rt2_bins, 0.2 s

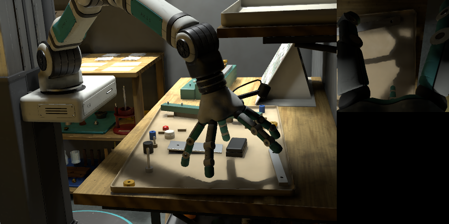R 663 -426 59, 30 -4 -95, -79 -57 -22, 158, tips 0 -102 140, 113 -37 129, 68 93 130, -67 93 131, -111 -36 130. Base. Camera 762 -1355 438, -24 93 -29, 97 23 -6

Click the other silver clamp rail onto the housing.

0 129 129 116 128 142 128 0 128 128 128 128 128 128 128 128 128 128 128 128 128 128 128 128 128 128
